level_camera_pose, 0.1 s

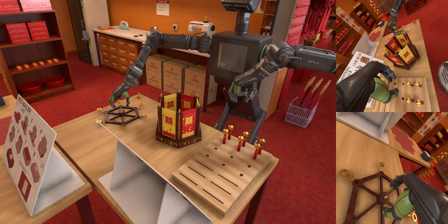R -279 588 1092, 0 100 0, -96 0 -26, 60, tips 15 10 124, 24 85 126, 6 84 125, -10 40 66, -21 39 59. L 297 388 776, 1 100 -1, 97 -1 -24, 24, tips 15 -27 124, 24 -67 125, 6 -66 126, -10 -40 66, -22 -39 60. Base. Camera 626, 0 50 87, 100 0 0
R430647523500600500404500474060t500500500i500500500m500500500r500500500l500500500 L574597444501600499597499476024t500500500i500500500m500500500r500500500l500500500 B500500500

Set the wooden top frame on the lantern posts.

R430648523500600500404500474060 Lt500500499r500500499
